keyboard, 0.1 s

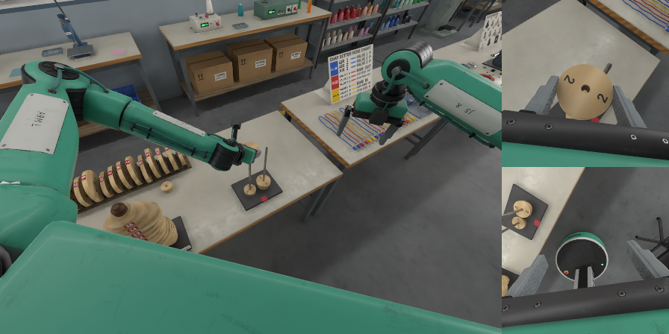R 325 404 421, -1 100 0, 95 0 -30, 110. L -8 553 501, 34 64 68, 89 1 -45, 72. Base. Camera 1638, 0 80 60, 100 0 0

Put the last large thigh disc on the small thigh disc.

L> d1 f8 w1 x10
